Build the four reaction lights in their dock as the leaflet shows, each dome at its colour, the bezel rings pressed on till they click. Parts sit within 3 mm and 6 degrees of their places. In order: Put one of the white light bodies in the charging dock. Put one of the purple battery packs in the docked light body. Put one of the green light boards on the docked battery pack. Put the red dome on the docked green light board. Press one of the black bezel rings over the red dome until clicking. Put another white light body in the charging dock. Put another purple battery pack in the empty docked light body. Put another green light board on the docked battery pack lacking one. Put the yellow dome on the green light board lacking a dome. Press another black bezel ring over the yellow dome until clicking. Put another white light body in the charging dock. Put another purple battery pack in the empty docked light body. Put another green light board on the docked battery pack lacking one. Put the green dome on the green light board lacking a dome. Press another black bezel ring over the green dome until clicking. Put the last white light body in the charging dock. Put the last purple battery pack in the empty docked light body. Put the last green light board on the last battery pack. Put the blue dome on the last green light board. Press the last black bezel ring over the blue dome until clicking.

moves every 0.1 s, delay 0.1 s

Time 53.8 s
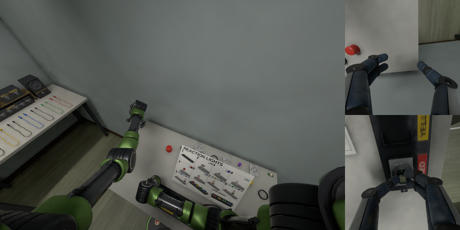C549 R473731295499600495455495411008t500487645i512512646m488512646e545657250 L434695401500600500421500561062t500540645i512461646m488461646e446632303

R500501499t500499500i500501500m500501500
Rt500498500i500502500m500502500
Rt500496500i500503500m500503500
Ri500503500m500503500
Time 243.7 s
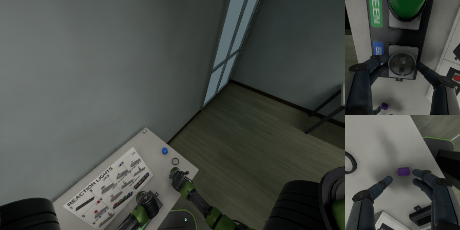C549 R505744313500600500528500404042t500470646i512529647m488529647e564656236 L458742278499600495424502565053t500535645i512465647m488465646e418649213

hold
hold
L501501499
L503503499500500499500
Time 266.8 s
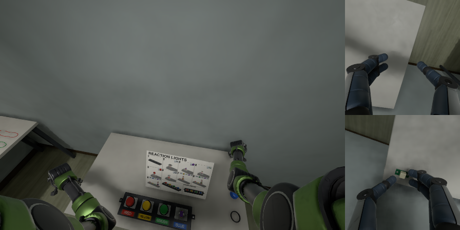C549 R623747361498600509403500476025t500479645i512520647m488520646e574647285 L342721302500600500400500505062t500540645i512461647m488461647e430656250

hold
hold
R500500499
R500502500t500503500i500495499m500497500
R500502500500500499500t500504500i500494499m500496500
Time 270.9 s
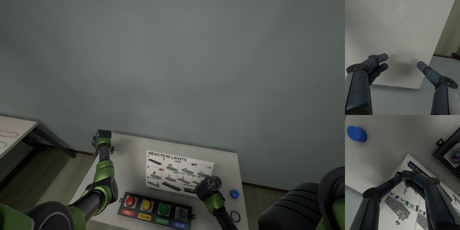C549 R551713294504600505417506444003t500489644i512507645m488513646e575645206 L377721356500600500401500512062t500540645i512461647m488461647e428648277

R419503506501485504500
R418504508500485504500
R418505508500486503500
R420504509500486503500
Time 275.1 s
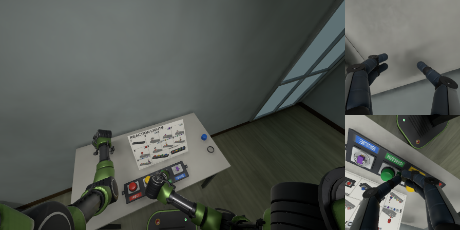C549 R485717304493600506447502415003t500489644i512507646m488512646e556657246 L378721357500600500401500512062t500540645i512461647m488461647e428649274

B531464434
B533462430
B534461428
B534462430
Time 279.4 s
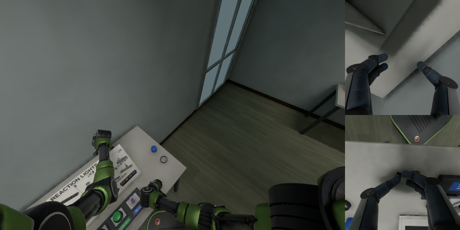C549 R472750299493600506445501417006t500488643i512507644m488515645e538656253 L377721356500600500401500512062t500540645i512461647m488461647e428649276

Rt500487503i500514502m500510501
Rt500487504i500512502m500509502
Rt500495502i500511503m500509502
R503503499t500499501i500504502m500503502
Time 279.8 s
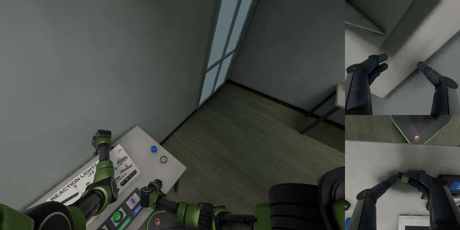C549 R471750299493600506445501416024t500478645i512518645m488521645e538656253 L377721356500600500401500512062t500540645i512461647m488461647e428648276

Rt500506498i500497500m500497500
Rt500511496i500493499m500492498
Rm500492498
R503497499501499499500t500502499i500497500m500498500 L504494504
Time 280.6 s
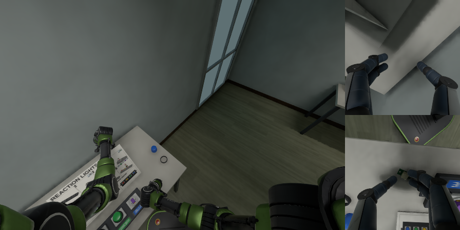C549 R472746299492600506451501413024t500479646i512520647m488520647e541656252 L380716361500600500401500512062t500540645i512461647m488461647e429648278

R500488500499465497500t500501500m500499500 L546458552500505500500
R500493500499463496500 L557466543500513500500
R500495499499462495500 L568478527500524500500
R500497498500461495500 L577490510500533500500
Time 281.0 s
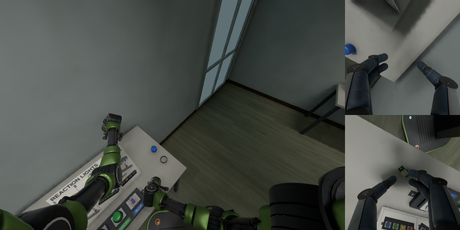C549 R472742298495600501487501401025t500479646i512521647m488520647e547657249 L395704377499600500402499520062t500540645i512461647m488461647e432642289

R499498498500461496500 L581499499500538499500
R500500498501462497500 L582505494500540499500
R500500499501465499500 L581510492500540499500
R500504499501470500500 L580516493500540500500
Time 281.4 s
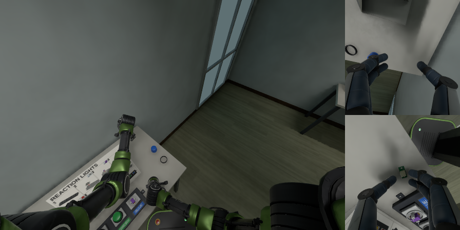C549 R471742298500600500530500405024t500479646i512521647m488520647e550657248 L420704378499600499418500558062t500540645i512461647m488461647e440647283

R500508500500478500500 L580523495501540500500
R500509500500486500500 L577535496501538499500
L573548496500536499500
L561557495500530499500
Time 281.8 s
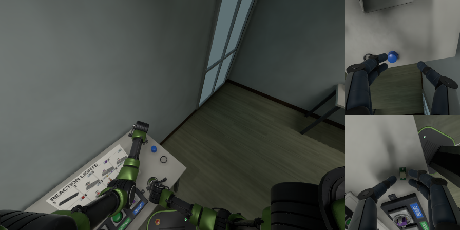C549 R471744298500600500552500414024t500479646i512521647m488520647e552657247 L445712377499600500451500587062t500540645i512461647m488461647e447650276

L545562494500522499500
L528559495501514499500
L515550496501508499500
L507536497
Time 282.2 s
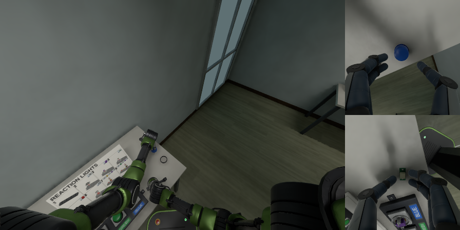C549 R471745298500600500553500415024t500479646i512521647m488520647e552657247 L460731376499600499474500596062t500540645i512461647m488461647e450649277

hold
L501508498
hold
hold
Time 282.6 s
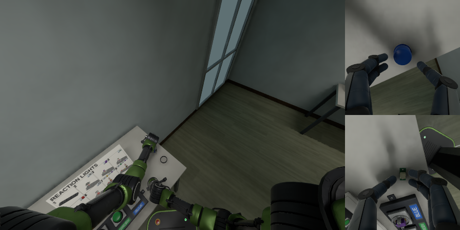C549 R471745298500600500553500415024t500479646i512521647m488520647e552657247 L461738375500600500476500597062t500540645i512461647m488461647e451648280

L500500499
hold
hold
R499509498500504500500
R497516496500509501500 L500499499
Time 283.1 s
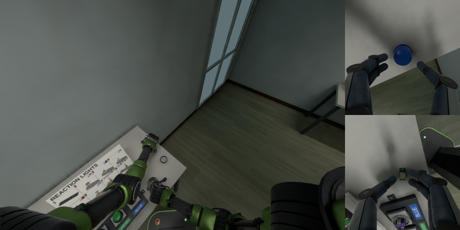C549 R471745298500600500553500415024t500479646i512521647m488520647e552657247 L461739375500600500476500597062t500540645i512461647m488461647e451648280

R497516496
R498509497501506500500
hold
R500501499500501500500
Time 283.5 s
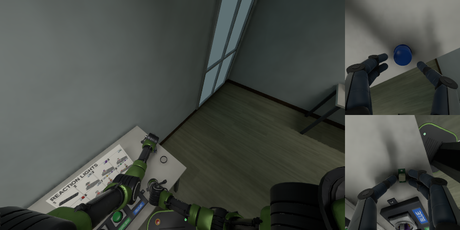C549 R470749297500600500546500411024t500479646i512521647m488520647e550657248 L461739375500600500476500597062t500540645i512461647m488461647e451648280

hold
hold
hold
R501500500
R501501500500501500500t500505500i500495500m500495500
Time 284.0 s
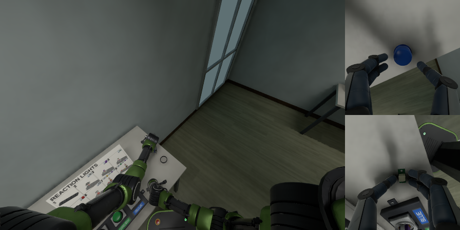C549 R470749297500600500545500411024t500479646i512521647m488520647e549657249 L461739375500600500476500597062t500540645i512461647m488461647e451648280

Rt500506500i500494500m500494500
R500501499t500506500i500494500m500494500
Rt500503499i500498499m500498499
Rt500506497i500495498m500495498 L500497499
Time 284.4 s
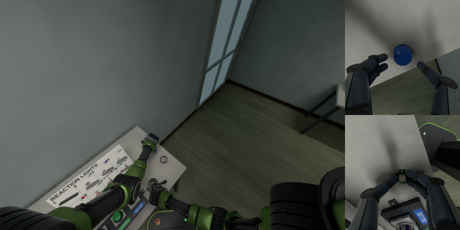C549 R470750298500600500545500411014t500484646i512515647m488515647e549657249 L461739375500600500476500597062t500540645i512461647m488461647e451648280

Rt500502500i500498500m500499500 L499486501
R500498499t500502500i500499500m500498500 L497473505500498500500
R498487498500499500500t500504499i500497499m500496499 L491459519500494500500
R493474496500498500500 L485453534500490500500
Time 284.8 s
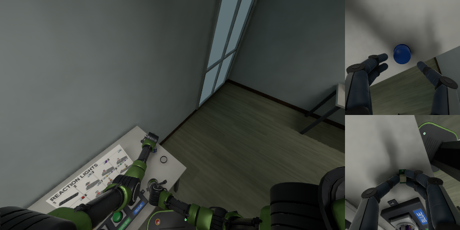C549 R470750297500600500545500411010t500486645i512514647m488513647e549657249 L460735376500600500475500597062t500540645i512461647m488461647e451648279

R478461490500493500500t500505498i500496499m500495498 L481459548500487500500
R461456482500488500500i500497499 L479472553500485500500
R445461474500482500500 L481483548500486500500
R436471469500479500500t500504499 L485490537500489500500
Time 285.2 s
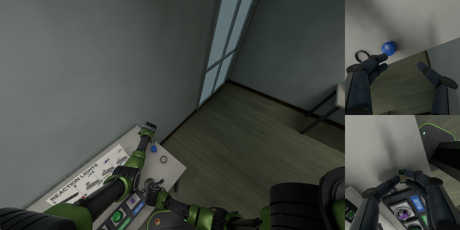C549 R466742296500600500548500412009t500487645i512513646m488513646e549657249 L456724387500600500465500594062t500540645i512461647m488461647e451642290

R435483469500479500500 L490494522500493500500
R439492471500480500500
R453502477500484500500
R468508484500489500500
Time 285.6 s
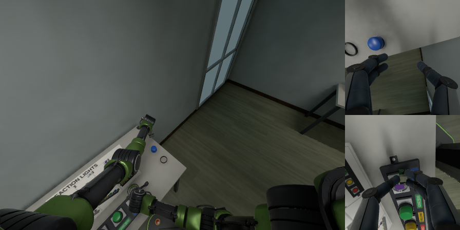C549 R445733285500600500568500427009t500487645i512513646m488513646e538656250 L451721398500600500454500589062t500540645i512461647m488461647e451633302

R483509491t500503499m500497499
Ri500498499
hold
hold
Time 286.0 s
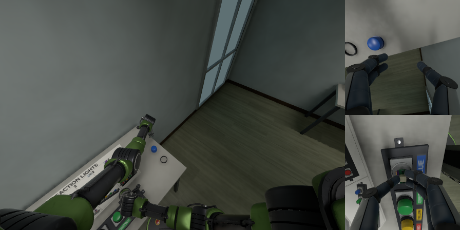C549 R436735282500600500575500434009t500487645i512513646m488513646e530654252 L451721399500600500454500589062t500540645i512461647m488461647e451632303

hold
hold
hold
hold
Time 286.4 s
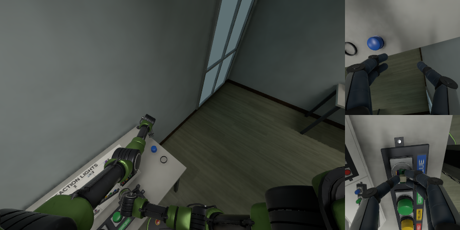C549 R436735282500600500575500434009t500487645i512513646m488513646e530654252 L451721399500600500454500589062t500540645i512461647m488461647e451632303

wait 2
R498505500498497500500
R497510500497494499500
R496509500
hold
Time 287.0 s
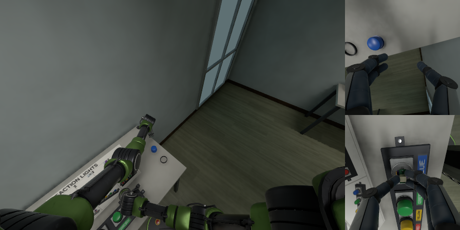C549 R435737282500600499577499436009t500487645i512513646m488513646e529653252 L451721399500600500454500589062t500540645i512461647m488461647e451632303

hold
hold
L501498498
hold
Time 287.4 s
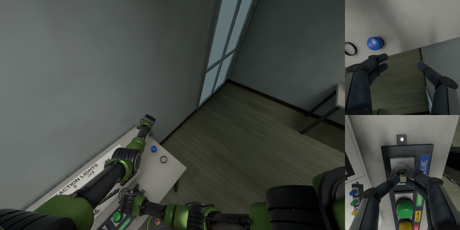C549 R435738282501600498578498438009t500487645i512513646m488513646e527653253 L451721399500600500454500589062t500540645i512461647m488461647e451632303

hold
hold
R501501499
R501503499t500502499m500498499
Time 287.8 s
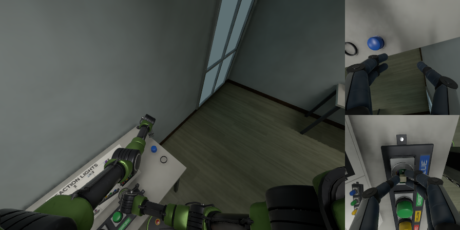C549 R435738282501600498578498438009t500487645i512513646m488513646e527653253 L451720399500600500454500589062t500540645i512461647m488461647e451632303

Rt500501500i500499500m500499500
Rt500499500i500501500m500501500
Rt500498500i500502500m500502500
Rt500496500i500504500m500504500
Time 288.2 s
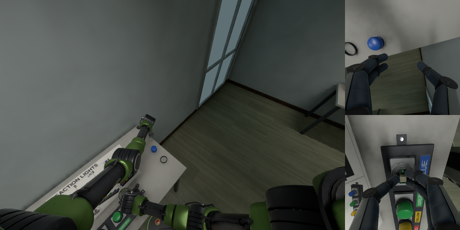C549 R435739282501600498578498438011t500486645i512514646m488514647e527653253 L451720399500600500454500589062t500540645i512461647m488461647e451632303

Rt500496500i500504500m500504500
Rm500504500
Ri500501500m500503500
R501497499m500503500
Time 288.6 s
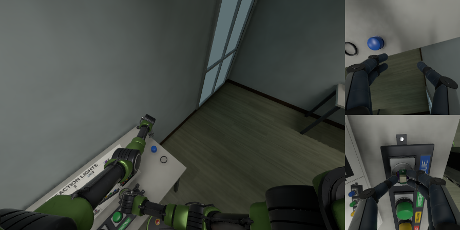C549 R435739282501600498578498438018t500482645i512517646m488517646e527653253 L451720398500600500454500589062t500540645i512461647m488461647e451632303

R503487502500501500500m500501500
R508475507500503500500t500495500i500504500m500504500
R522470522500509500500t500494500i500506500m500504500
R537473538500515500500t500496500i500505500
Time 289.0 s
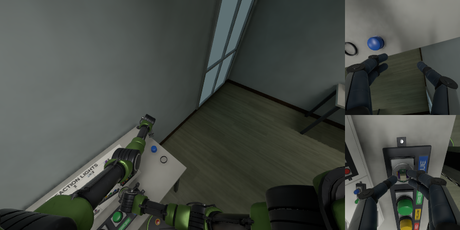C549 R436734284501600498577498436023t500479645i512519646m488520646e529653253 L451720399500600500454500589062t500540645i512461647m488461647e451632303

R550482550500520500500t500491500i500510500m500509500
R558491556501523500500t500496500i500505500m500504500
R561497559501524500500t500489500i500511500m500511500
R562500561502524500500t500496500i500504500m500504500
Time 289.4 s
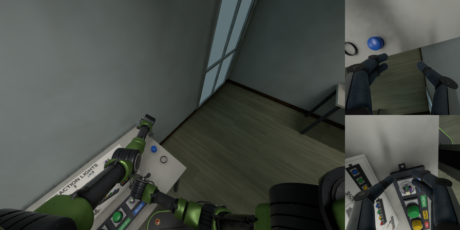C549 R451729299500600497562498421038t500472646i512527646m488527646e538656253 L451720398500600500454500589062t500540645i512461647m488461647e451632303

R561500561502524500500t500489500i500511500m500511500
R561500562502525499500t500488500i500512500m500512500 L501499496
R560501562502525499500t500490500 L505500486500504500500
R559502562502525499500 L510503473500508500500
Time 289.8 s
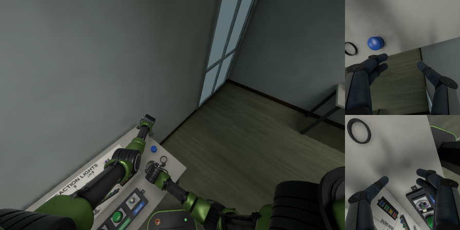C549 R471729320499600498538499408063t500459646i512539646m488539647e545657253 L451720398500600500454500589062t500540645i512461647m488461647e451633302

R560502562502525499500 L517510455500513500500
R561501561501524499500 L522518442500516500500
R559500558501523499500 L521530442500515500500
R554499552501521499500 L516540451500513500500
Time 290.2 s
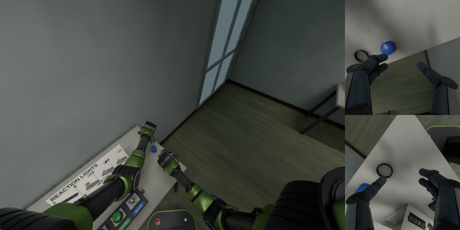C549 R490730340499600499512499401069t500456646i512543646m488543646e546656256 L457724384500600500467500594062t500540645i512461647m488461647e451643288

R544499544501517499500 L510541468
R533499534501513499500 L505536483
R520499521 L502523493500502500500
R510499510
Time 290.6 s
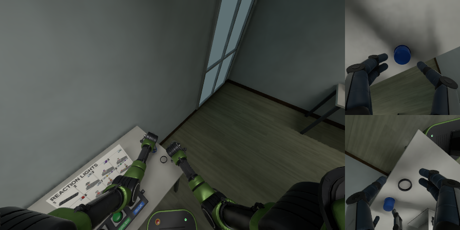C549 R503730354499600500493500400069t500456646i512543646m488543646e545655262 L460737375500600500475500597062t500540645i512461647m488461647e451649278

hold
hold
hold
hold
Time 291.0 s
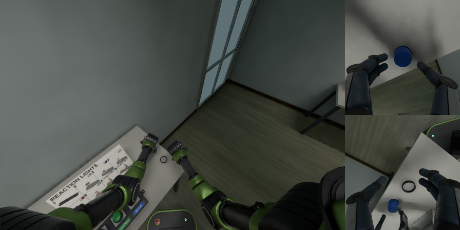C549 R505729355500600500491500400069t500456646i512543646m488543646e545655263 L460739374500600500476500597062t500540645i512461647m488461647e451648279

hold
hold
R500499500 L500500500
L500500500
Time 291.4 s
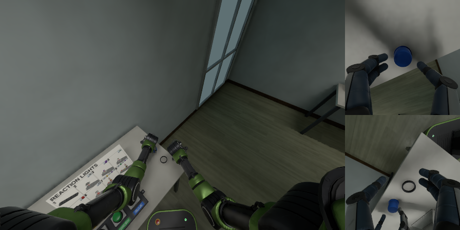C549 R505729355500600500491500400069t500456646i512543646m488543646e544655264 L460739374500600500476500597062t500540645i512461647m488461647e451648279

hold
hold
hold
L500508499501500499500
L499517500
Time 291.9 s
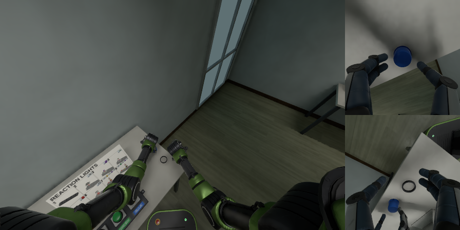C549 R505729355500600500491500400069t500456646i512543646m488543646e544655264 L460739375500600500476500597062t500540645i512461647m488461647e451648279

L500521500
L500519500t500496500i500504500m500504500
L501513500t500488500i500512500m500512500
R500500499 Lt500488500i500512500m500512500
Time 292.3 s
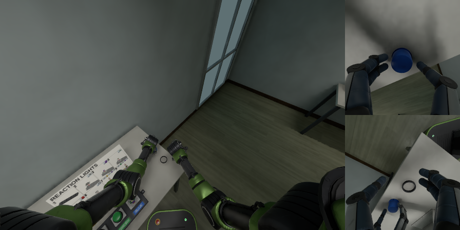C549 R505729355500600500491500400069t500456646i512543646m488543646e544655264 L460745375500600500476500597058t500538645i512463647m488463647e451646283

Lt500497500i500503500m500502500
Lt500494499i500506499m500505499
L500499498t500490497i500508498m500508498
L500497498t500489497i500509498m500509498
L499486495t500489498i500510498
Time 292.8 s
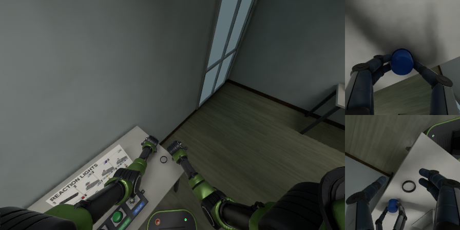C549 R505729355500600500491500400069t500456646i512543646m488543646e544655264 L460747375500600501476500597040t500529645i512471647m488472646e452645285

L498473489500499500500t500490498m500508499
R500499499 L493463472
L488459454500498500500
L483464437500497500500
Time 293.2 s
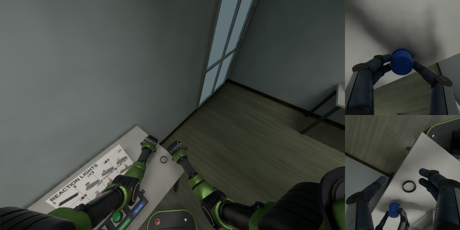C549 R505730355500600500491500400069t500456646i512543646m488543646e544655263 L459742373500600501475500597039t500528645i512471647m488472646e450649276

R499499498 L480471426500496500500
R490499497 L479480419499496500500
R476500496500501500500 L478487416499495500500
R459506494 L478491415499495500500
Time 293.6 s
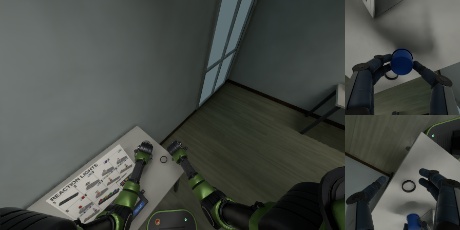C549 R504729355500600500491500400069t500456646i512543646m488543646e544655264 L453730351500600501472499596039t500528645i512471647m488472647e446657250

R446513492 L477494414499495500500
R446524493500501500500 L477496414499496501500
R455534494 L478498414499496501500
R470536496 L479499414499495500500
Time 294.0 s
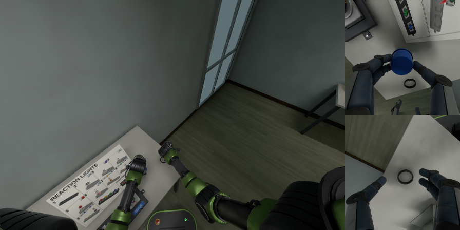C549 R489733354500600500490500400070t500456646i512543646m488543646e537653270 L446728324500600501467500594039t500528645i512471647m488472647e442656223

R484532498 L480499414500495500500
R494522499 L481501419500495500500
R499512499 L483503426
L488509445500497500500
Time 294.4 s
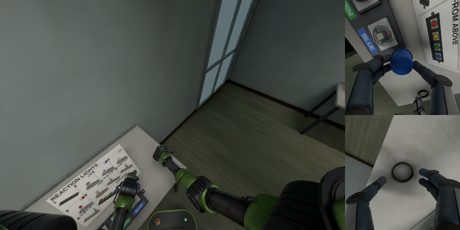C549 R482744353500600500490500401070t500456646i512543646m488543646e530649277 L440728297500600500462500592039t500528645i512471647m488472647e442647198

L493515464
L496515482
hold
L499504497499500501500
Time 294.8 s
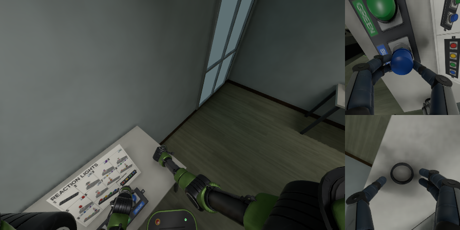C549 R482745354500600500490500401070t500456646i512543646m488543646e528648278 L436732283501600501459500591039t500528645i512471647m488472647e446641188

hold
hold
hold
hold
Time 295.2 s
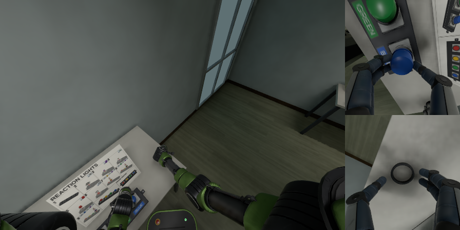C549 R482745353500600500490500401070t500456646i512543646m488543646e529648277 L436733282500600500459500591039t500528645i512471647m488472647e446641188

hold
R501499499 L502500498
hold
hold
hold
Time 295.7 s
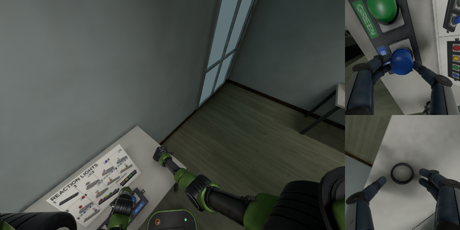C549 R482745353500600500490500401070t500456646i512543646m488543646e529648277 L436733282500600500460500591039t500528645i512471647m488472647e445641188

hold
L499502500500500498500
L498503502499500497500
L498503502
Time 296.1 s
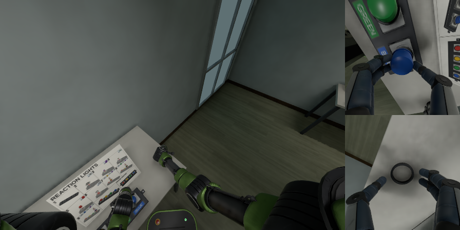C549 R482745353500600500490500401070t500456646i512543646m488543646e529648277 L436733282501600499459501591039t500528645i512471647m488472647e446641188

L499501502500500498500
hold
Lt500491498m500509498
hold
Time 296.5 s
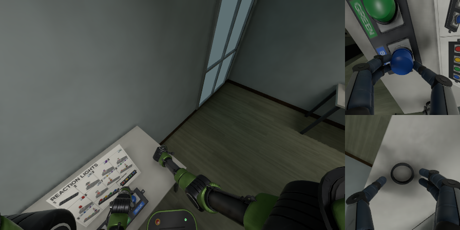C549 R482745353500600500490500401070t500456646i512543646m488543646e529648277 L435734283503600499459502591039t500528645i512471647m488472647e450642189

hold
L501508499
L501516499500500501500t500492498i500508498m500507498
L501516499t500494499i500507498m500506498
Lt500493499
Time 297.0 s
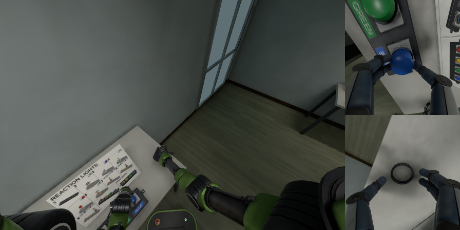C549 R482745353500600500490500401070t500456646i512543646m488543646e529648277 L435736283503600499459502591039t500528645i512472647m488473647e450643190

Lt500492498i500508498m500507498
Lt500490497
Lt500489497i500508498m500507498
Lt500490498
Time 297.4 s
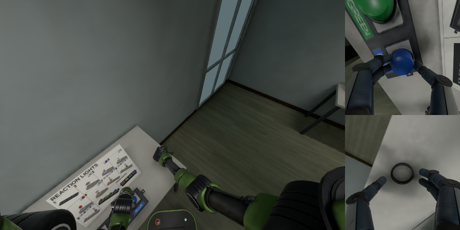C549 R482745353500600500490500401070t500456646i512543646m488543646e529648277 L435739283502600499459502591039t500529645i512472646m488473646e449643191

Li500509498m500508498
L501500500
hold
hold
